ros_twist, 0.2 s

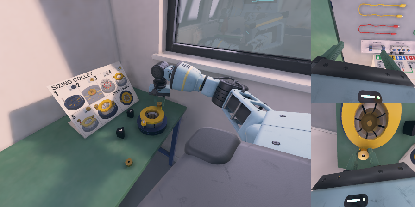R 538 -472 101, 0 0 -100, 78 62 0, 30. L 407 581 307, 0 0 -100, 0 100 0, 110. Base. Head -45 38. Camera 158 -60 541, 56 -56 -61, -71 -71 0

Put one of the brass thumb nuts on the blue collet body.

right_twist: {linear: {x: 0.007, y: 0.000, z: -0.001}, angular: {x: 0.02, y: 0.05, z: -2.05}}
right_gripper: {position: 0.000}
left_twist: {linear: {x: 0.000, y: 0.000, z: 0.000}, angular: {x: 0.00, y: 0.00, z: 0.00}}
left_gripper: {position: 0.110}
cmd_vel: {linear: {x: 0.000, y: 0.000}, angular: {z: 0.00}}
head: {pan: 0.00, tilt: 0.00}
